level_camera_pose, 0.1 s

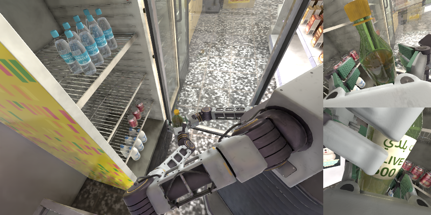R -25 894 584, -94 8 -34, -35 0 94, 70. L -15 830 591, -16 24 96, 99 0 16, 108. Camera 1731, -10 75 65, 99 14 0
R494724396406508466465500594070 L496707398484524596599500516108

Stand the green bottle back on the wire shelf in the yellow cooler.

R494723396407508466465500594058 L496709398484521596599500516108
